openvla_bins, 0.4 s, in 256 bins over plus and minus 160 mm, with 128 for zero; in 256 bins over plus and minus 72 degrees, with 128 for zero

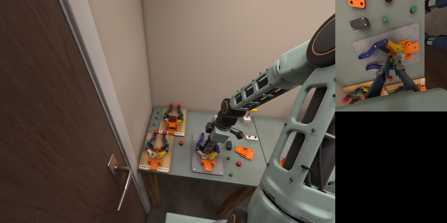R 189 173 774, -15 66 73, -15 72 -68, 13. Base. Camera 1536, 0 -69 -73

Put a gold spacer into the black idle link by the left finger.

128 130 130 128 128 128 14 128 128 128
